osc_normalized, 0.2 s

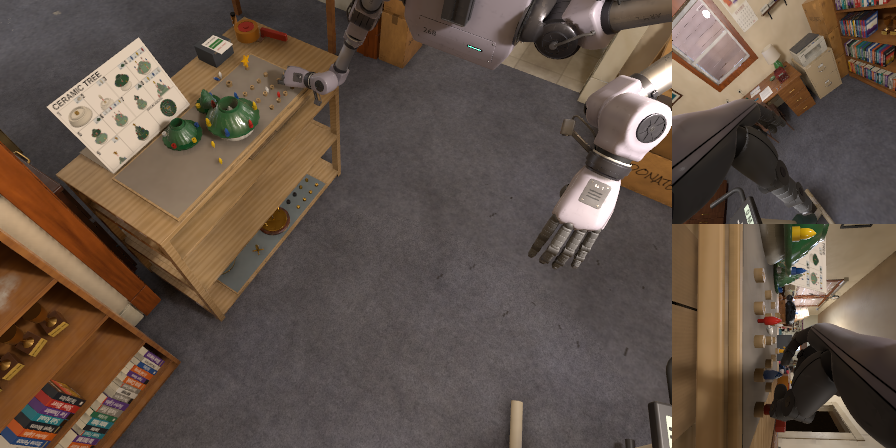R -56 -682 908, -52 -63 -57, 62 -74 26, 16, tips 16 25 109, 23 67 110, 5 44 74, -11 40 66, -27 38 59. L 488 386 1466, 0 0 -100, -100 0 0, 96, tips 15 12 123, 26 -105 124, 5 -106 125, -16 -106 122, -40 -102 103. Base. Camera 1023 292 2172, -41 -30 -86, -55 83 -2

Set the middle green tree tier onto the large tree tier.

[-0.004, -0.012, 0.089, 0.095, -0.080, -0.002, 0.67, 0.000, 0.000, 0.000, 0.000, 0.000, 0.000, 0.000, 0.000, 0.000, 0.000, 0.000, 0.000, 0.000, 0.000, 0.000, 0.000, 0.000, 0.000, 0.000, 0.000, 0.000, -1.00, 0.000, 0.000, 0.000, 0.000, 0.000, 0.000, 0.000, 0.000, 0.000, 0.000, 0.000, 0.000, 0.000, 0.000, 0.000, 0.000, 0.000, 0.000]
